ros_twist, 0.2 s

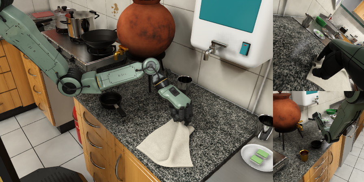R 565 -474 33, 2 -17 -98, 12 -98 17, 19, tips 19 29 149, 20 83 151, 8 52 89, -14 49 79. Camera -60 -937 679, 53 65 -55, 77 -63 0

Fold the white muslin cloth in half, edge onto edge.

twist: {linear: {x: -0.002, y: -0.002, z: 0.060}, angular: {x: 0.00, y: 0.00, z: 0.00}}
gripper: {position: 0.020}
thumb: {thumb_x: 0.000, thumb_y: 0.000, thumb_z: 0.000}
index: {index_x: 0.000, index_y: 0.000, index_z: 0.000}
middle: {middle_x: 0.000, middle_y: 0.000, middle_z: 0.000}
ring: {ring_x: 0.000, ring_y: 0.000, ring_z: 0.000}
